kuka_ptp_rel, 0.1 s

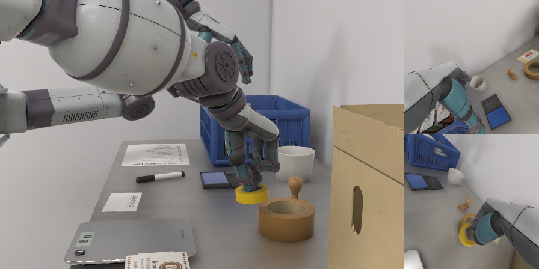R joints -3 133 38 108 107 -35 19, 773 -207 103, 3 1 -100, 86 51 3, 0, tips 21 51 153, 25 65 155, 8 54 87. L joints 124 33 -44 104 60 -115 51, 752 132 279, 0 0 -100, -100 0 0, 119, tips 21 13 152, 30 -130 154, 6 -130 154. Torso joints 280. Camera 611 -990 361, 9 98 -20, 100 -9 -1

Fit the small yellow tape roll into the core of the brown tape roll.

R: PTP_REL {A1 -1.64, A2 1.16, A3 0.94, A4 -2.18, A5 0.93, A6 0.07, A7 -1.05}
L: PTP_REL {A1 0.01, A2 0.04, A3 0.04, A4 0.07, A5 0.03, A6 -0.05, A7 0.03}
